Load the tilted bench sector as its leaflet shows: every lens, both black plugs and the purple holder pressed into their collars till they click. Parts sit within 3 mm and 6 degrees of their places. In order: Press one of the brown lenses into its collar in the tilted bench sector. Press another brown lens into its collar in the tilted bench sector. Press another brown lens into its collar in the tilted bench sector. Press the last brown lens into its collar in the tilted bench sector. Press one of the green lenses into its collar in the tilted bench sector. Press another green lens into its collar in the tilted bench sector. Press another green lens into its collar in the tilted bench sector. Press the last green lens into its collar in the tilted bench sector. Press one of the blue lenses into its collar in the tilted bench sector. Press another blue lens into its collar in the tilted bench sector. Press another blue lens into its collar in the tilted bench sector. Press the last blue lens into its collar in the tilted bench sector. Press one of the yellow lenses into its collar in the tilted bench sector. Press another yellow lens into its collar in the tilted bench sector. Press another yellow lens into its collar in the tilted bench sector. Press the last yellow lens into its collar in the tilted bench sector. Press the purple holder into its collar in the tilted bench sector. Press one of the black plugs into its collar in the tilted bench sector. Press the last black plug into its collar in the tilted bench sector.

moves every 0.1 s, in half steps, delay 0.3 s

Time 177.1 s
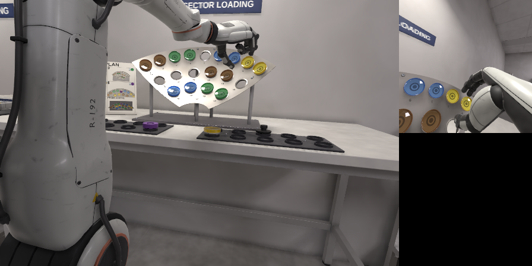C512 R537474462539563567574435518064t521524676i534609678m509609678r486558590l469556582e466468310

R472536440465482510500l500499502
R474538444467482509500
R475542445468480510500
R474544447467480512500
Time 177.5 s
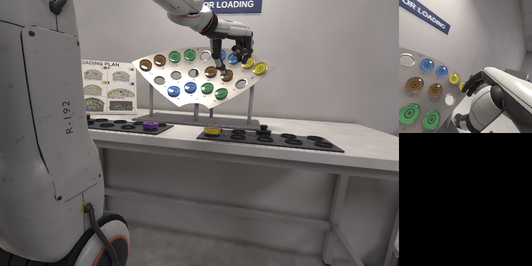C512 R530482448526580554573447543064t521524676i534609678m509609678r486557593l469556584e462468298

R475546448465480510500
R475552448467480509500
R477556450468482510500
R476562451468482510500
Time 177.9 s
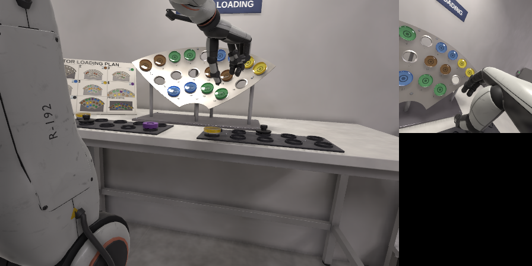C512 R523493435515592537568464564064t521524676i534609678m509609678r486557593l469555585e459469293

R476568451467482509500
R477576455467482509500
R482578462471484510500
R490568474479490506500
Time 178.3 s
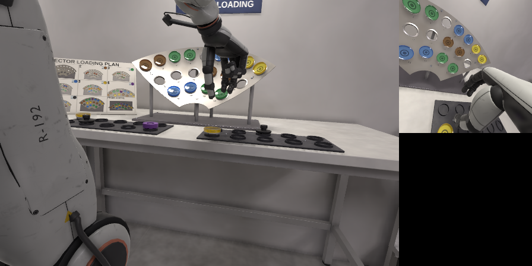C512 R518505425506598519560481577064t521524676i534609678m509609678r486557593l469555585e458469291

R496550486489494504500
R498526496
R500508500497500500500
hold
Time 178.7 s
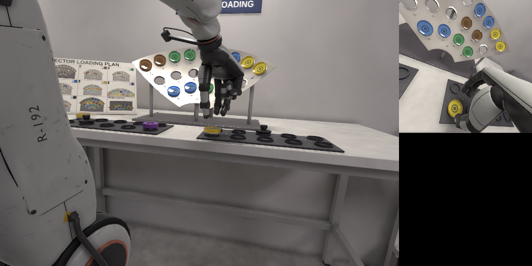C512 R514522417501600502552498585064t521524676i534609678m509609678r486557593l469555585e458469291

hold
hold
hold
hold
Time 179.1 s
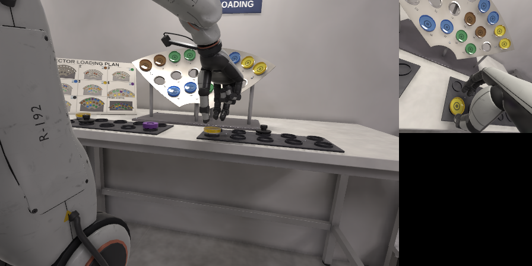C512 R514523417501600500552499585064t521524676i534609678m509609678r486557593l469555585e458469292

R500500500
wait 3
R498512499
R498526499t500503500i500497500m500497500
R500532500t500505500i500495500m500495500
R500530500i500495500m500495500
R500526497t500504500i500495500m500495500
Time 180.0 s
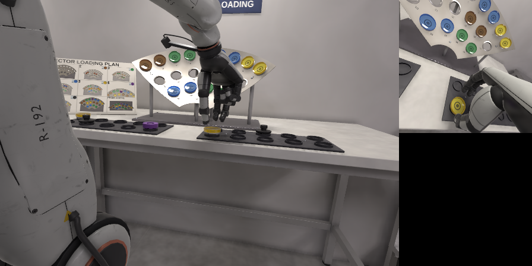C512 R514526417501600500552500585063t521524676i534608678m509608678r486557593l469555585e458469292

R500518497i500495500m500495500
R500508500t500503500i500495500m500495500
Rt500499500i500499500m501500500
Rt501514498i499494499m500495498r500500498l501500498
